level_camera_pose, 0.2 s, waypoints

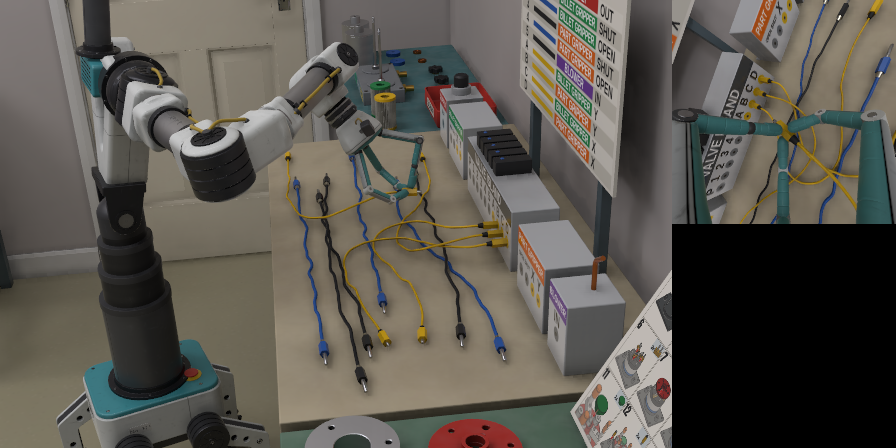R 106 759 1599, 62 75 -22, -76 64 7, 11, tips 0 -9 164, 12 6 166, -12 6 166. Base. Camera 877, -3 45 89, 100 6 0
R526690650562575478424564507011t500500500i500500500m500500500 B500500500

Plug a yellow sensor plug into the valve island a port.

R536696653566571474425566489000i491499495m509499496
